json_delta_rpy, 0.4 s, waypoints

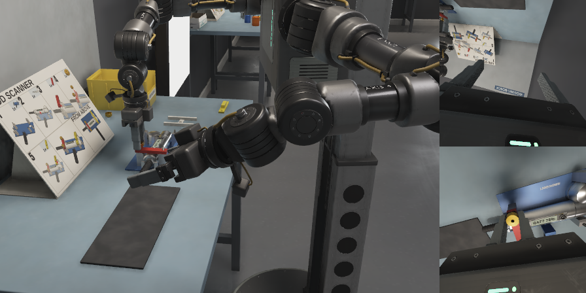R 500 6 78, 0 0 -100, -24 -97 0, 23. L 395 530 272, 77 -44 -46, 50 87 0, 110. Base. Camera 312 1264 647, -3 -91 -42, -100 4 -1

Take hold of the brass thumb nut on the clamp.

{"right": {"position": {"x": -0.1, "y": 0.3, "z": 0.3}, "rotation": {"roll": 0.0, "pitch": 0.0, "yaw": -54.6}, "grip": 0.00}, "left": {"position": {"x": 0.2, "y": 1.2, "z": -0.4}}}
